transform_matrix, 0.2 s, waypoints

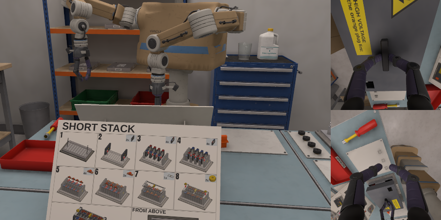R 344 -332 225, 0 0 -100, -100 0 0, 15, tips 0 -16 146, 0 15 146. L 318 52 101, 0 0 -100, 93 38 0, 9, tips 0 12 145, 0 -14 146. Base. Camera 1397 650 537, -84 -44 -32, -46 89 1
right matrix: 0.003 -1.000 -0.004 0.344 -1.000 -0.003 0.005 -0.332 -0.005 0.004 -1.000 0.225; gripper: 0.015; thumb: 0.000 -0.016 0.146; index: 0.000 0.015 0.146
left matrix: -0.379 0.925 -0.003 0.318 0.925 0.379 0.000 0.052 0.001 -0.002 -1.000 0.101; gripper: 0.009; thumb: 0.000 0.012 0.145; index: 0.000 -0.014 0.146
base: 0.000 0.000 0.000

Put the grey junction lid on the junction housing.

right matrix: 0.003 -1.000 -0.003 0.344 -1.000 -0.003 0.005 -0.332 -0.005 0.003 -1.000 0.225
left matrix: -0.371 0.929 -0.015 0.320 0.929 0.371 -0.003 0.050 0.002 -0.015 -1.000 0.100; gripper: 0.000; thumb: 0.000 -0.017 0.128; index: 0.000 0.027 0.117
